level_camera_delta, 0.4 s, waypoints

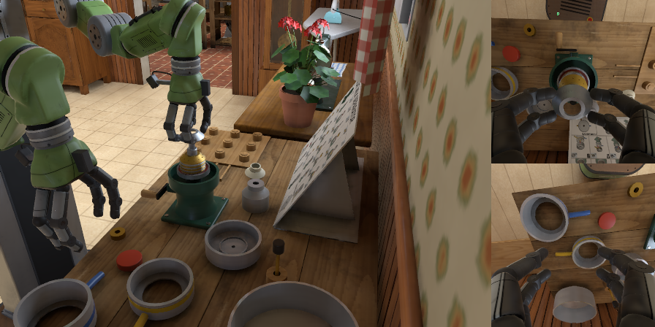R -254 401 514, 16 98 -6, 37 0 93, 72, tips 18 -44 147, 18 44 147, -18 44 147, -18 -44 147. L -120 378 804, 0 100 0, 28 0 96, 43, tips 18 29 131, 18 -30 131, -18 -31 131, -18 29 131. Base. Camera 574, 0 48 88, 100 -1 0

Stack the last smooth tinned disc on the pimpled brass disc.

R500500500500500500501t500500500i500500500m500500500r500500500 L501543501500500500485t500496498i500507498m500507498r500494498 B500500500
